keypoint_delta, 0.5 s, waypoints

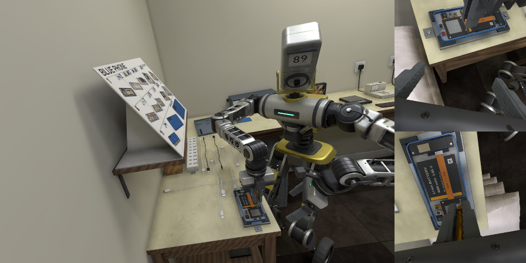R 134 552 545, 0 100 0, 100 1 6, 9. L 238 544 492, -54 79 29, 47 0 88, 107. Base. Camera 612, -7 41 91, 99 17 0

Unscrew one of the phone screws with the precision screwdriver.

R500498500510500508490500492 L499500500 B500500500
